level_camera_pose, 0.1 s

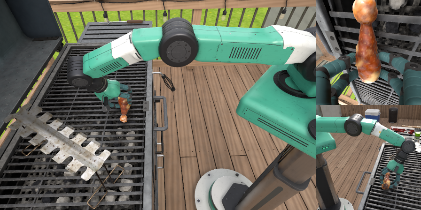R -152 563 561, 35 86 37, -93 38 0, 36, tips 18 -26 146, 18 26 146, -18 26 146, -18 -26 146. Camera 686, -1 73 69, 100 1 0
R462641390535586537407538500036t500500500i500500500m500500500r500500500

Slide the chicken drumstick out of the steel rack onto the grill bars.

R462641390535586537407538500044t500492500i500508499m500508500r500492500
